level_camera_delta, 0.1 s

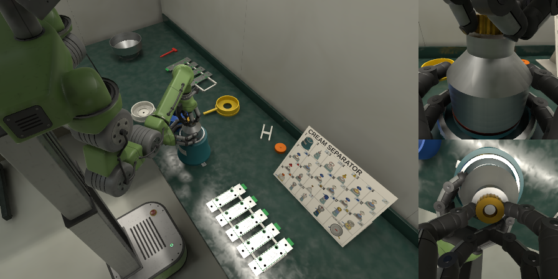R -117 884 846, 0 100 0, 85 0 -53, 26, tips 18 -19 147, 18 23 147, -18 6 146, -18 -4 146. L -109 959 859, 89 10 44, 44 0 -90, 82, tips 18 49 147, 18 -49 146, -18 -48 147, -18 48 147. Base. Camera 1919, -2 77 64, 100 2 0

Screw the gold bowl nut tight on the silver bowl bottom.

R498501502500520500485t500516493i500479493m500483491r500518490 L500501500500500500485t500485500i500529497m500527497r500471497 B500500500
